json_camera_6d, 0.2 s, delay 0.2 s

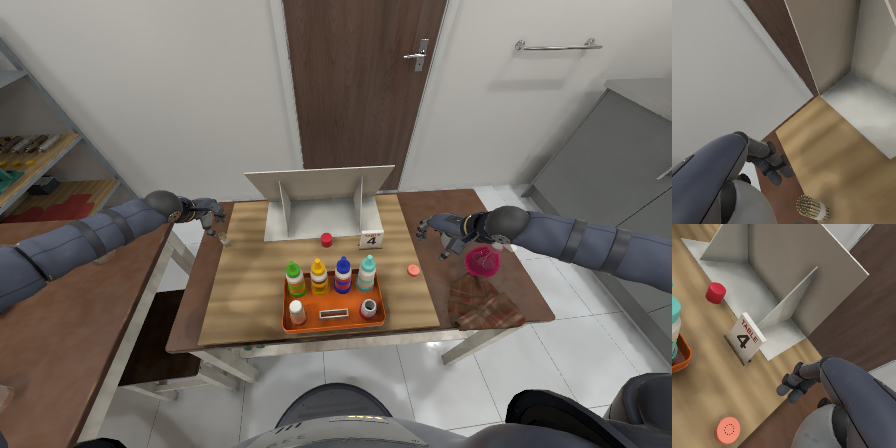R 261 60 666, 0 63 77, -47 -68 56, 59, tips 15 10 124, 24 84 125, 7 84 125, -10 40 66, -21 39 60. L -367 6 753, 0 64 77, 2 77 -64, 43, tips 15 -18 124, 24 -76 126, 6 -76 125, -10 -40 66, -21 -39 60. Base. Camera 703, 0 -64 -77
{"right": {"position": [0.261, 0.060, 0.666], "rotation": [-0.882, 0.364, -0.300, -0.471, -0.682, 0.559], "gripper": 0.059, "thumb": [0.015, 0.010, 0.124], "index": [0.024, 0.084, 0.125], "middle": [0.007, 0.084, 0.125], "ring": [-0.010, 0.040, 0.066], "little": [-0.021, 0.039, 0.060]}, "left": {"position": [-0.367, 0.006, 0.753], "rotation": [1.000, -0.016, 0.014, 0.021, 0.769, -0.638], "gripper": 0.043, "thumb": [0.015, -0.018, 0.124], "index": [0.024, -0.076, 0.126], "middle": [0.006, -0.076, 0.125], "ring": [-0.010, -0.040, 0.066], "little": [-0.021, -0.039, 0.060]}, "base": [0.000, 0.000, 0.000]}

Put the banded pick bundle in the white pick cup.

{"right": {"position": [0.261, 0.059, 0.666], "rotation": [-0.882, 0.364, -0.300, -0.471, -0.682, 0.559], "gripper": 0.059, "thumb": [0.015, 0.010, 0.124], "index": [0.024, 0.083, 0.125], "middle": [0.007, 0.083, 0.125], "ring": [-0.010, 0.040, 0.066], "little": [-0.021, 0.039, 0.060]}, "left": {"position": [-0.370, 0.032, 0.788], "rotation": [1.000, -0.015, 0.013, 0.020, 0.769, -0.639], "gripper": 0.043, "thumb": [0.015, -0.018, 0.124], "index": [0.024, -0.076, 0.126], "middle": [0.006, -0.076, 0.125], "ring": [-0.010, -0.040, 0.067], "little": [-0.021, -0.039, 0.060]}, "base": [0.000, 0.000, 0.000]}
